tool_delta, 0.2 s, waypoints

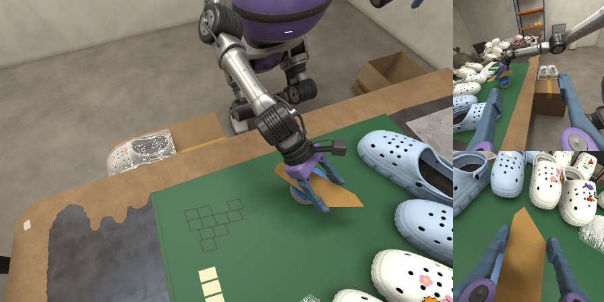R 213 499 181, 61 63 -48, -62 0 -79, 67. L 419 287 633, -84 19 -51, -54 -11 84, 100. Camera 601, -4 86 51, 100 5 0

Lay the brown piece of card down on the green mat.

R500502498500500500497
